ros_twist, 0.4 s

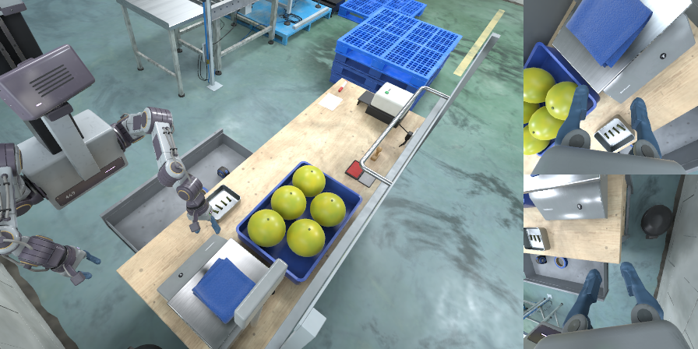R 390 -188 1179, 17 30 -94, 27 -93 -25, 28. L 547 131 1159, 37 -5 -93, -82 -48 -31, 60. Base. Camera 933 -160 2069, -34 52 -79, 78 63 7

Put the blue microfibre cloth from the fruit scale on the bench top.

right_twist: {linear: {x: 0.021, y: -0.107, z: -0.111}, angular: {x: -0.32, y: -0.34, z: 0.42}}
right_gripper: {position: 0.028}
left_twist: {linear: {x: 0.113, y: -0.124, z: -0.136}, angular: {x: 0.13, y: -0.33, z: -0.89}}
left_gripper: {position: 0.060}
cmd_vel: {linear: {x: 0.000, y: 0.000}, angular: {z: 0.000}}
